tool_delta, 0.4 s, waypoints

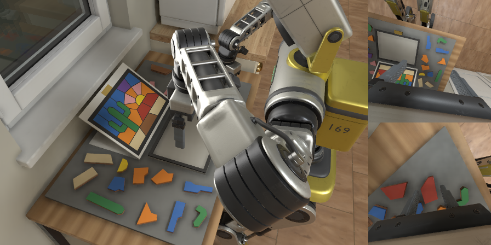R 162 792 909, 0 100 0, 71 0 -70, 52. L 14 509 447, 0 100 0, -33 0 -94, 110. Base. Camera 839, 0 75 66, 100 0 0

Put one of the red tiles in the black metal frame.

R491496508500500501500 L500500500 B500500500
